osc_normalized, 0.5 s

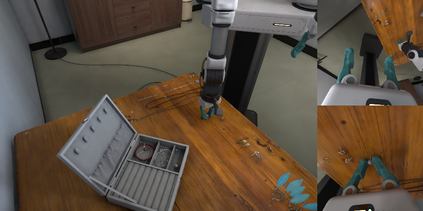R 384 -114 719, 0 0 -100, 67 -74 0, 10. L 401 135 1033, 0 0 -100, 0 -100 0, 72. Camera 1028 -94 1357, -69 -24 -68, -30 95 -3

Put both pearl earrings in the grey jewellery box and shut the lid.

[0.000, -0.005, 0.170, 0.000, 0.000, 0.000, 0.99, 0.000, 0.000, 0.000, 0.000, 0.000, 0.000, -1.00]
